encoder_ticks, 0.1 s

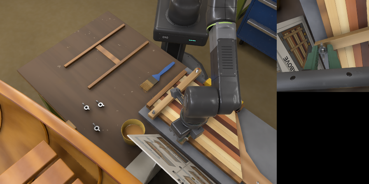R joints -8 55 56 0 69 146, 708 20 73, 0 0 -100, -67 75 -1, 18. Torso joints 447. Base. Camera 1040 -97 846, -52 -6 -85, -14 99 2
1961,2675,2686,2044,2828,3709,18,447,0,0,2048

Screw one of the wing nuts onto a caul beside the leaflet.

1962,2675,2688,2049,2826,3945,50,447,0,0,2048
